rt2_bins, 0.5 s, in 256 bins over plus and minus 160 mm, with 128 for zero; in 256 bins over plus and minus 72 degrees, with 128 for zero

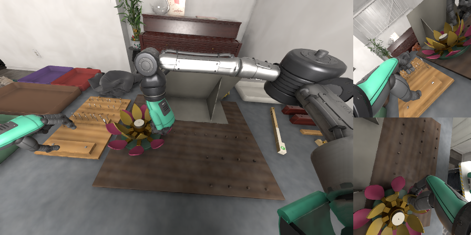R 453 -54 106, 30 38 -88, -65 -59 -47, 0, tips 14 41 124, 22 53 125, 6 54 124, -10 43 56, -22 42 51. L 491 239 96, 33 -26 -91, -71 57 -42, 58, tips 15 -10 124, 24 -84 125, 6 -83 126, -10 -41 66, -21 -39 60. Base. Camera 173 -27 428, 66 -25 -70, -29 -95 6

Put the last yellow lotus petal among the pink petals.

0 128 128 123 128 128 128 255 128 128 128 128 128 128 128 128 128 128 128 128 128 128 128 128 128 128 128 128 128 99 128 128 128 128 128 128 128 128 128 128 128 128 128 128 128 128 128 128
